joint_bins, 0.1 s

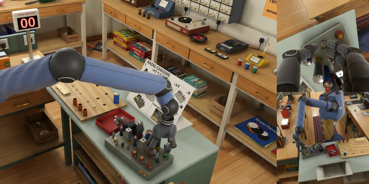R joints 33 128 -79 80 -58 40 -50, 76 -1064 111, -1 6 -100, -26 96 6, 20, tips 0 -22 177, 15 20 178, -15 21 178. Torso joints 605. Base. Camera -1025 -982 1127, 85 3 -53, 8 -99 6

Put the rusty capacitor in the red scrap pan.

126 129 130 128 127 130 127 34 128 128 128 128 128 128 128 128 128 128 128 128 128
